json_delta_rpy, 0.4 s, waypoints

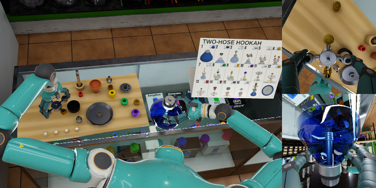R 408 32 85, 8 90 -42, -100 9 -2, 93, tips 0 -53 146, 12 63 147, -12 50 147. L 286 514 96, 1 0 -100, 88 -47 1, 108, tips 0 63 147, 12 -62 148, -12 -63 148. Base. Camera -257 95 1190, 54 6 -84, 22 -97 7

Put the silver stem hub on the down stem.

{"right": {"position": {"x": -0.7, "y": 0.7, "z": -7.2}, "rotation": {"roll": -0.6, "pitch": 0.3, "yaw": 0.3}, "grip": 0.62, "thumb": {"thumb_x": 0.0, "thumb_y": 19.3, "thumb_z": -0.3}, "index": {"index_x": 0.0, "index_y": -14.5, "index_z": 2.4}, "middle": {"middle_x": 0.0, "middle_y": -15.0, "middle_z": -0.3}}, "left": {"position": {"x": 31.0, "y": -116.8, "z": 31.8}, "rotation": {"roll": -0.9, "pitch": 0.4, "yaw": 26.8}, "grip": 0.74, "thumb": {"thumb_x": 0.0, "thumb_y": -25.0, "thumb_z": 1.7}, "index": {"index_x": 0.0, "index_y": 20.5, "index_z": 2.0}, "middle": {"middle_x": 0.0, "middle_y": 21.1, "middle_z": 2.0}}, "base": {"forward": -0.2, "left": 0.0, "turn_left": 0.0}}
